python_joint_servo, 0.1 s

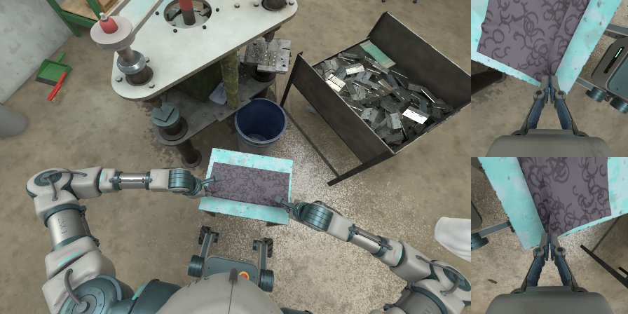R joints 66 60 -75 136 48 -74 -1, 404 -183 543, 21 18 -96, 95 -26 15, 2. L joints 90 57 -98 130 64 -62 11, 406 151 545, 5 -27 -96, -91 -40 6, 2. Torso joints 98. Base. Head 10 69. Camera 278 10 1351, 35 6 -93, 17 -98 0
right.servo_j([1.152, 1.051, -1.308, 2.365, 0.836, -1.298, -0.020])
right.gripper.move(0.002)
left.servo_j([1.572, 0.988, -1.714, 2.264, 1.114, -1.086, 0.193])
left.gripper.move(0.002)
torso.move(0.098)
base.move(0.000, 0.000, 0.000)
head.move(0.175, 1.200)

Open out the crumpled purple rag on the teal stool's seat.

right.servo_j([1.159, 1.122, -1.287, 2.323, 1.006, -1.145, -0.229])
right.gripper.move(0.000)
left.servo_j([1.568, 1.041, -1.713, 2.262, 1.169, -0.991, -0.016])
left.gripper.move(0.000)
